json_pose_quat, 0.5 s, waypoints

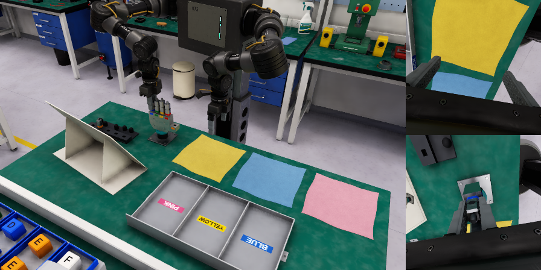R 402 -102 172, 0 0 -100, -98 -18 0, 21. L 350 237 182, 0 -1 -100, -98 -18 0, 110. Base. Camera 1250 853 924, -64 -49 -59, -62 79 1
{"right": {"position": [0.402, -0.102, 0.172], "rotation": [0.000, 0.767, -0.642, 0.000], "gripper": 0.021}, "left": {"position": [0.350, 0.237, 0.182], "rotation": [0.002, 0.767, -0.642, 0.002], "gripper": 0.110}, "base": [0.000, 0.000, 0.000]}

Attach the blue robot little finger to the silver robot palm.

{"right": {"position": [0.402, -0.103, 0.171], "rotation": [0.002, 0.767, -0.641, -0.001], "gripper": 0.038}, "left": {"position": [0.351, 0.237, 0.182]}, "base": [0.000, 0.000, 0.001]}
